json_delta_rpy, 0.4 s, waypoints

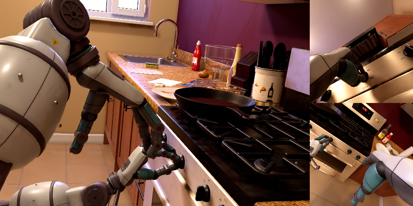R 626 -300 1009, 0 0 -100, 100 0 0, 119, tips 21 -13 152, 30 130 154, 6 130 155. L 862 17 838, 100 -1 1, 1 -3 -100, 5, tips 22 -44 152, 28 -69 153, 6 -71 154. Camera 521 -939 1254, 26 94 -23, 96 -24 10

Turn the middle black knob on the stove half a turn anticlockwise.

{"right": {"position": {"x": -0.1, "y": 0.5, "z": 0.3}}, "left": {"position": {"x": -0.1, "y": 4.1, "z": 1.7}, "rotation": {"roll": -44.5, "pitch": 0.6, "yaw": 0.5}, "grip": 0.00, "thumb": {"thumb_x": 2.2, "thumb_y": -26.0, "thumb_z": -10.0}, "index": {"index_x": 0.2, "index_y": 15.4, "index_z": -6.4}, "middle": {"middle_x": 0.1, "middle_y": 8.4, "middle_z": -3.7}}}
